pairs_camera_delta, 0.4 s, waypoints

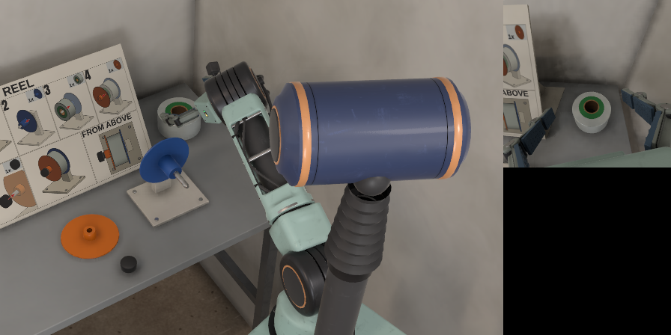R -164 -167 2054, -60 -9 80, 66 -63 42, 138. Base. Camera 2218, 7 -70 -71

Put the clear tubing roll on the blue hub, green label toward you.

position x=+0 y=+19 z=+41 rotation rx=-9.9 ry=+2.3 rz=+12.1 | base forward=+0 left=+0 turn_left=+0.0
